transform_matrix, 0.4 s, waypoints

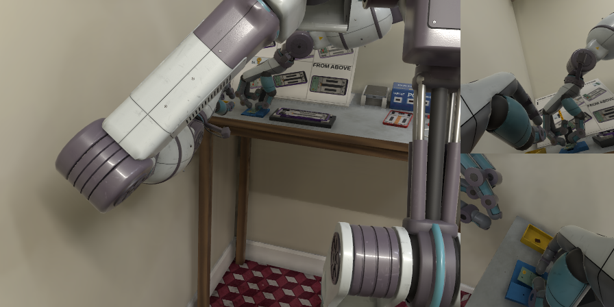R 641 347 832, 0 3 -100, 33 94 3, 0, tips 24 44 133, 27 73 136, 8 54 93. L 519 407 887, 88 -31 -36, -41 -10 -91, 0, tips 22 -45 154, 25 -71 155, 9 -55 93. Base. Camera -817 214 1254, 92 13 -37, 15 -99 3
right matrix: -0.945 0.328 0.000 0.641 0.328 0.944 0.034 0.347 0.011 0.032 -0.999 0.832; gripper: 0.000; thumb: 0.024 0.044 0.133; index: 0.027 0.073 0.136; middle: 0.008 0.054 0.093
left matrix: -0.247 -0.408 0.879 0.519 -0.944 -0.104 -0.313 0.407 0.219 -0.907 -0.359 0.887; gripper: 0.000; thumb: 0.022 -0.045 0.154; index: 0.025 -0.071 0.155; middle: 0.009 -0.055 0.093
base: 0.000 0.000 0.000

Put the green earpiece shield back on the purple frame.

right matrix: -0.944 0.329 0.000 0.641 0.329 0.944 0.024 0.346 0.008 0.023 -1.000 0.830; thumb: 0.024 0.044 0.132; index: 0.026 0.073 0.136; middle: 0.008 0.054 0.092
left matrix: -0.244 -0.407 0.880 0.520 -0.946 -0.098 -0.308 0.406 0.211 -0.908 -0.361 0.887; gripper: 0.001; index: 0.024 -0.071 0.156; middle: 0.009 -0.054 0.093
